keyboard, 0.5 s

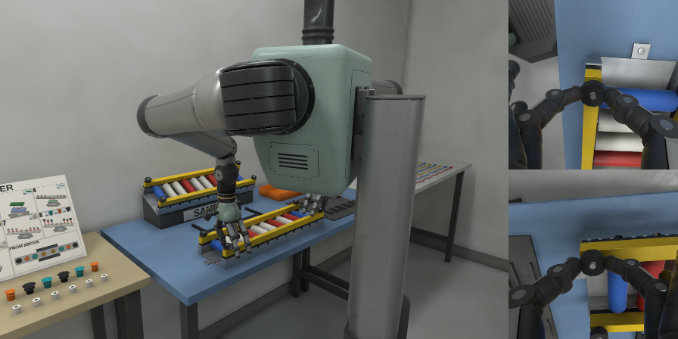R 278 494 1380, 0 100 0, -72 0 -69, 20, tips 0 -20 144, 23 86 142, 0 17 146, -23 78 145. L -84 494 1037, 0 100 0, -68 0 73, 19, tips 0 19 144, 23 -77 145, 0 -18 146, -23 -78 145. Base. Camera 579, 0 23 97, 100 0 0

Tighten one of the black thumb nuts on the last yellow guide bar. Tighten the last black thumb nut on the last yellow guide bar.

R> x14 L> d1 e26 x15
